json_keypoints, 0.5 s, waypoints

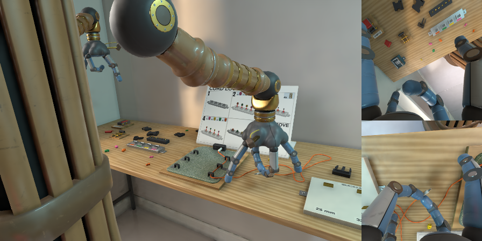R 367 -420 38, 0 0 -100, 89 46 0, 0, tips 0 -9 163, 116 0 177, 0 10 163, -117 0 176. L 578 341 344, 0 0 -100, 0 -100 0, 195, tips 0 110 179, 144 0 159, 0 -110 179, 26 0 114. Base. Camera -325 -431 419, 89 36 -27, 36 -93 -8
{"right": {"points": [367.2, -419.4, 158.2, 358.2, -424.5, 38.2, 375.9, -415.3, 38.2], "thumb": [0.0, -8.5, 162.9], "index": [116.4, 0.0, 176.8], "middle": [0.0, 9.6, 163.4], "ring": [-116.7, 0.1, 176.2]}, "left": {"points": [577.9, 340.7, 463.8, 577.6, 232.9, 343.9, 577.6, 448.3, 343.8], "thumb": [0.0, 110.0, 178.8], "index": [144.4, 0.0, 159.1], "middle": [0.0, -109.9, 178.8], "ring": [26.0, 0.0, 113.9]}, "base": [0.0, 0.0, 0.000]}

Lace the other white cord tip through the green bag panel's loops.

{"right": {"points": [337.1, -385.7, 158.6, 328.5, -390.1, 38.6, 346.2, -380.7, 38.6], "thumb": [0.0, -3.7, 159.1], "index": [116.3, 0.0, 176.9], "middle": [0.0, 2.6, 158.6], "ring": [-116.5, 0.1, 176.3]}, "left": {"points": [577.7, 340.7, 463.9, 577.6, 232.9, 344.0, 577.5, 448.3, 343.8], "thumb": [0.0, 109.8, 178.8], "index": [146.4, 0.0, 157.6], "ring": [26.1, 0.0, 113.6]}, "base": [0.0, 0.1, 0.000]}
